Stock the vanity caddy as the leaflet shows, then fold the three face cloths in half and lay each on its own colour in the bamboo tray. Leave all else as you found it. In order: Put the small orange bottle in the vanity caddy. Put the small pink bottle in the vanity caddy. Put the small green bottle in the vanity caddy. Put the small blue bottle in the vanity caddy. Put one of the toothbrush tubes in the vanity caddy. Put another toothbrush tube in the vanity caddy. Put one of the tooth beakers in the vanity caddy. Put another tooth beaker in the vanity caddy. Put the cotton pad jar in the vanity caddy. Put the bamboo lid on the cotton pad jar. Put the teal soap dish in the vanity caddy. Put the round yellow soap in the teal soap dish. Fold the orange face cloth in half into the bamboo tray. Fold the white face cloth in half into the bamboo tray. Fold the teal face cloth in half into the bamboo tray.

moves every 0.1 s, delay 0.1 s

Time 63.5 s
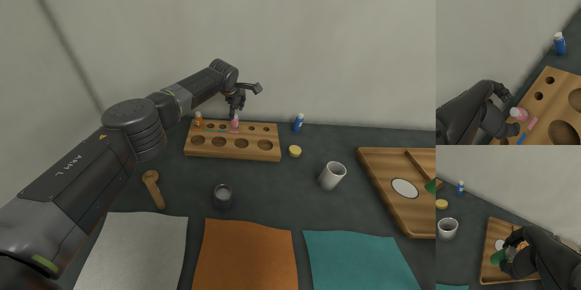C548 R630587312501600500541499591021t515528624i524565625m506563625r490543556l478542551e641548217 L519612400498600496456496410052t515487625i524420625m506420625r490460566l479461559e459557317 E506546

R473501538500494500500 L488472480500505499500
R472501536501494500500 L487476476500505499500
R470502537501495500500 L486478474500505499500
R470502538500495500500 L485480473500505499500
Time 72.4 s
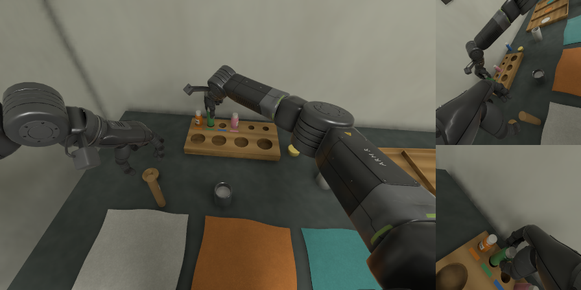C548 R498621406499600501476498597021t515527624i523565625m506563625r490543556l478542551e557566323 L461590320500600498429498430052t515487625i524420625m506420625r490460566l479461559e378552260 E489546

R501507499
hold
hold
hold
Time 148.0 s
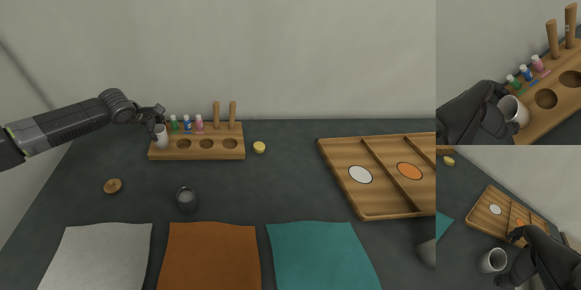C548 R645610283501600500514499599079t515500624i524594626m506593626r490540566l479539560e628550183 L448621377510599499492500400047t515486624i524423625m506424625r490457556l478458551e392563292 E503546

L499505501
L499505501
L500504501
L499503500
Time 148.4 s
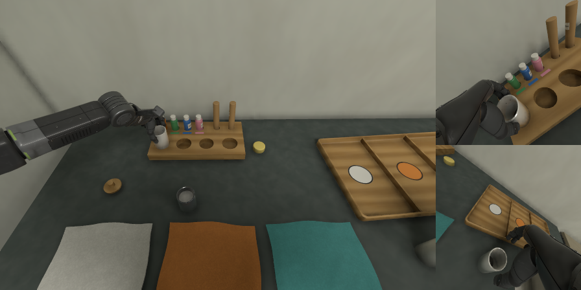C548 R645610283501600500514499599079t515500624i524594626m506593626r490540566l479539560e628550183 L448623377511599499492500400047t515486624i524423625m506424625r490457556l478458551e392564291 E503546

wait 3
Lt501488498i499507499m500506498
Lt500501500i500501500m500501500
Li500499500m500499500
Lt500501500i500498500m500498500
Lt500501500i500497500m500497500
Lt500502500i500497500m500497500
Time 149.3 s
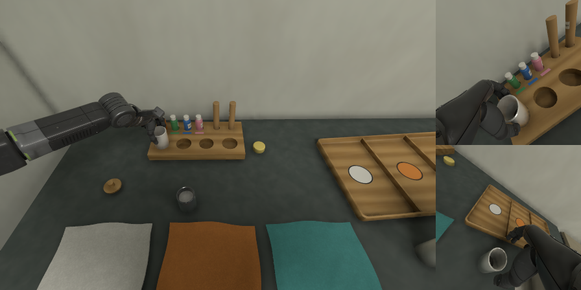C548 R645610283501600500514499599079t515500624i524594626m506593626r490540566l479539560e628550183 L448623377511599499492500400053t515488624i525420625m506421625r490457556l478458551e392564291 E503546

Lt500507500i500492500m500491500r500502503l500502503
Lm500491500r500501503
L500500501i499494500r500502507l501502506
Li499498500r500501504l500500504
Ll501500502
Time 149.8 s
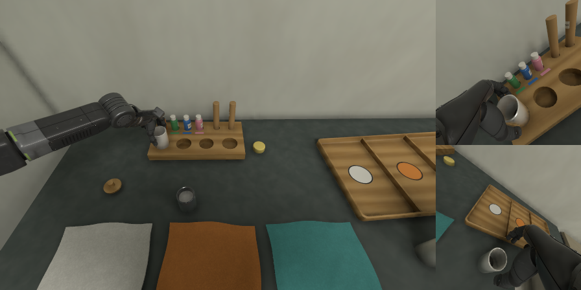C548 R645610283501600500514499599079t515500624i524594626m506593626r490540566l479539560e628550183 L448623377511599499492500400067t515495624i524412625m506412625r490459561l478460555e392564291 E503546

Lr500500502l500500502
hold
Lt500499500r500500502
Lr500500502l500500501
L499500500
Ll501500501
Lr500501501l501501501
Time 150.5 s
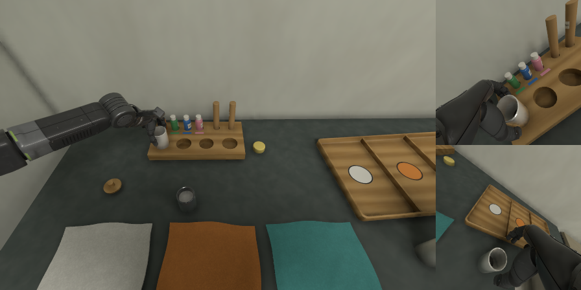C548 R645610283501600500514499599079t515500624i524594626m506593626r490540566l479539560e628550183 L448623377511599499492500400067t515494624i524412625m506412625r490459565l479460559e392564291 E503546

L499499500
R499501501 L499492500
R499503500 L500483501
R499506500 L500473501
R499507500 L499468499500499501500
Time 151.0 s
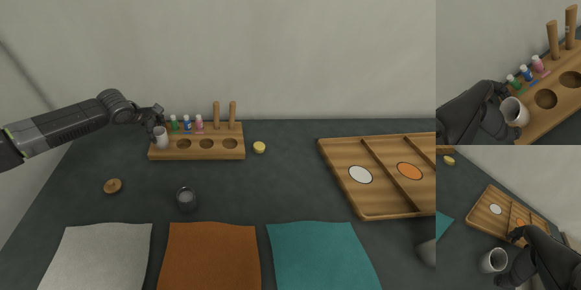C548 R645612283501600500514499599079t515500624i524594626m506593626r490540566l479539560e628550183 L448617377512599499492500400067t515494624i524412625m506412625r490460566l479461559e391562291 E503546

R499507500 L491471491499497503500e492484495
R499507500 L484478482499496504500e486485488
R500507500 L478487475499496504500e482489481
R500507500 L477492472499496504500
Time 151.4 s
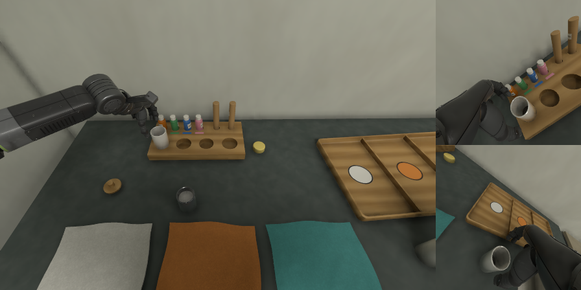C548 R645616283501600500514500599079t515500624i524594626m506593626r490540566l479539560e628550184 L442608371507600499497499400067t515494624i524412625m506412625r490460566l479461559e386557287 E503546

R499506501 L476494471499496504500
R499507501 L476496471499497503500
R499507501 L476498471499498502500
R500507501 L477501471499498502500
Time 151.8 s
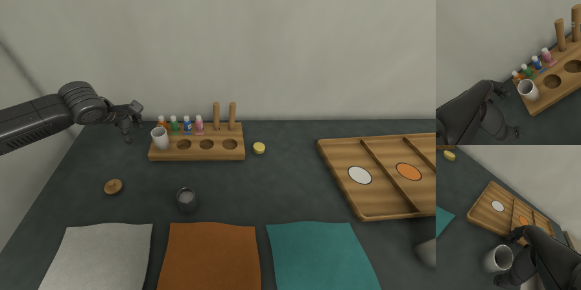C548 R645619283501600500514499599079t515500624i524594626m506593626r490540566l479539560e629550185 L433607359502600499501499400067t515494624i524412625m506412625r490460566l479461559e378555276 E503546

R499507501 L477503472
R500507501e501504502 L477505473
R499507501 L477507472
R499507501 L478509472
